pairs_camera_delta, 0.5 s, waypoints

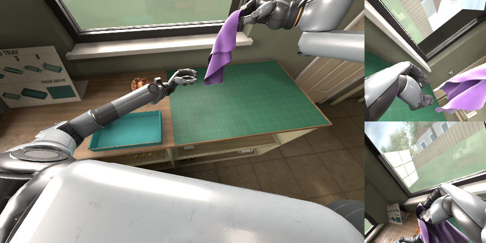R 165 -313 381, -92 33 20, -21 -87 44, 0, tips 16 38 124, 24 49 125, 6 49 126, -13 48 121. L 59 -216 598, 100 1 -5, -4 86 -50, 28, tips 17 -24 124, 26 -69 125, 6 -69 125, -15 -70 121. Base. Head 10 60. Camera 1416, 0 -50 -87

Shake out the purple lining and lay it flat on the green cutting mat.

R: thumb thumb_x=+2 thumb_y=+17 thumb_z=-6 index index_x=-1 index_y=-9 index_z=-4 middle middle_x=+0 middle_y=-6 middle_z=-3 ring ring_x=-1 ring_y=+1 ring_z=+0 | L: position x=+19 y=-18 z=+14 rotation rx=-0.2 ry=+3.7 rz=-2.7 grip=+1 thumb thumb_x=+0 thumb_y=+0 thumb_z=+0 index index_x=+0 index_y=+0 index_z=+0 middle middle_x=+0 middle_y=+0 middle_z=+0 ring ring_x=+0 ring_y=+0 ring_z=+0 | base forward=+0 left=+0 turn_left=+0.0 | head pan=-0.1 tilt=-0.1
